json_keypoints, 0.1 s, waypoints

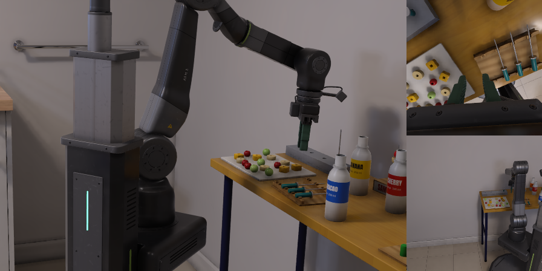R 331 -328 932, -3 4 -100, -90 -44 1, 30. Base. Camera -1405 -837 1352, 88 41 -22, 43 -90 4
{"arm": {"points": [334.7, -332.9, 1052.3, 353.7, -317.2, 932.3, 308.8, -339.0, 932.7]}, "base": [0.0, 0.0, 0.000]}

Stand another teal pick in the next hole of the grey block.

{"arm": {"points": [320.4, -359.1, 1039.7, 322.4, -326.0, 922.1, 283.5, -349.9, 923.6]}, "base": [0.6, 0.2, 0.000]}
